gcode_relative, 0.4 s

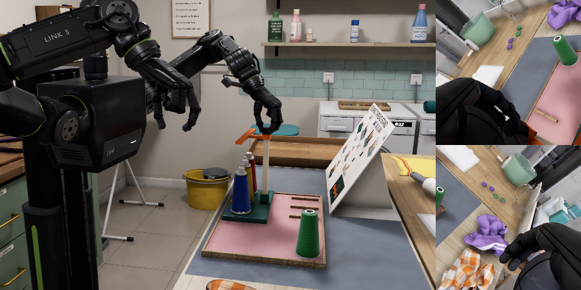R 439 -323 346, 1 -8 -100, 100 9 0, 34, tips 13 16 104, 20 63 106, 5 63 105, -8 34 55, -18 33 50. L 496 143 245, 0 1 -100, -96 29 0, 13, tips 16 -28 104, 21 -55 105, 4 -52 105, -9 -36 47, -18 -35 43. Base. Camera 766 -1007 500, -33 91 -25, 94 34 0

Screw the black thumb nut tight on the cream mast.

T2 G91 G1 X-0.5 Y-0.7 Z0.3 A-0.4 B-0.1 C9.7 S17.2
T2 M100 (thumb) 6.1 26.4 12.1
T2 M100 (index) 2.5 -19.6 7.0
T2 M100 (middle) -1.1 -14.7 6.3
